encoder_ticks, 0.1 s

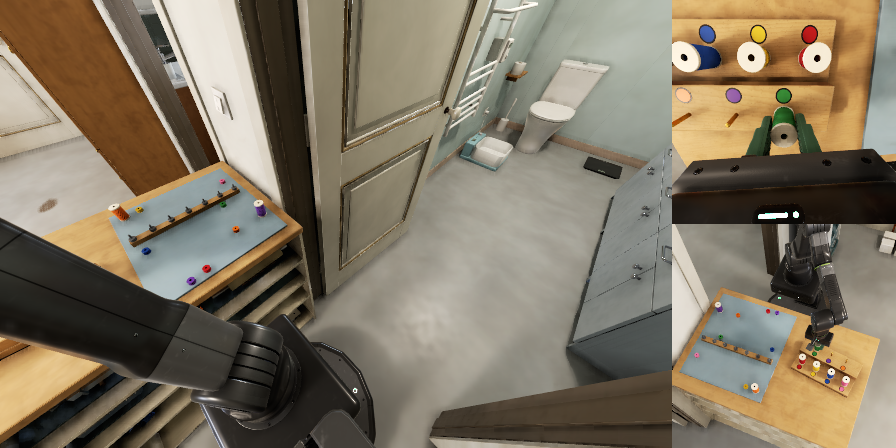R joints -38 34 80 0 66 41, 501 260 87, 1 0 -100, -5 -100 0, 29. Torso joints 396. Base. Head -45 48. Camera -113 -54 576, 47 -47 -74, -71 -71 0
1618,2430,2962,2046,2796,2509,29,396,0,0,2048,1535,2595

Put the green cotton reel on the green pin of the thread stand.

1617,2430,2961,2046,2798,2510,44,396,0,0,2048,1535,2595
